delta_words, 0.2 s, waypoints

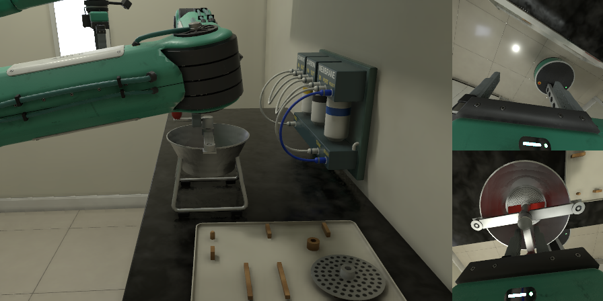R -68 252 908, 0 100 0, 7 0 -100, 25. L -380 142 1271, 0 100 0, 37 0 -93, 110. Base. Camera 453, 0 34 94, 100 0 0

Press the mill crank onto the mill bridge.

R right 0 tipaway 0 open 9 L right 0 tipaway 0 B500500500
